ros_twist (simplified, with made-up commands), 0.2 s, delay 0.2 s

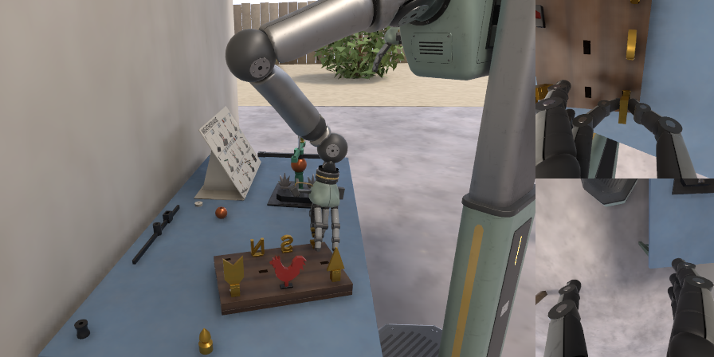R 460 -371 434, 0 0 -100, 76 65 0, 126, tips 0 -75 145, 23 74 147, 0 74 147, -23 74 147. L 204 338 79, 3 18 -98, 87 -49 -6, 4, tips 0 12 144, 23 -81 144, 0 -10 146, -23 -82 143. Base. Camera -440 1050 609, 71 -60 -36, -65 -76 -2

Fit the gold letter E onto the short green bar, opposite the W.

right_twist: {linear: {x: 0.000, y: 0.000, z: 0.000}, angular: {x: 0.00, y: 0.00, z: 0.00}}
right_gripper: {position: 0.126}
right_thumb: {thumb_x: 0.000, thumb_y: 0.000, thumb_z: 0.000}
right_index: {index_x: 0.000, index_y: 0.000, index_z: 0.000}
right_middle: {middle_x: 0.000, middle_y: 0.000, middle_z: 0.000}
right_ring: {ring_x: 0.000, ring_y: 0.000, ring_z: 0.000}
left_twist: {linear: {x: 0.064, y: -0.034, z: 0.135}, angular: {x: -0.03, y: 0.00, z: -0.35}}
left_gripper: {position: 0.000}
left_thumb: {thumb_x: 0.000, thumb_y: 0.000, thumb_z: 0.000}
left_index: {index_x: 0.000, index_y: 0.000, index_z: 0.000}
left_middle: {middle_x: 0.000, middle_y: 0.000, middle_z: 0.000}
left_ring: {ring_x: 0.000, ring_y: 0.000, ring_z: 0.000}
cmd_vel: {linear: {x: 0.000, y: 0.000}, angular: {z: 0.00}}
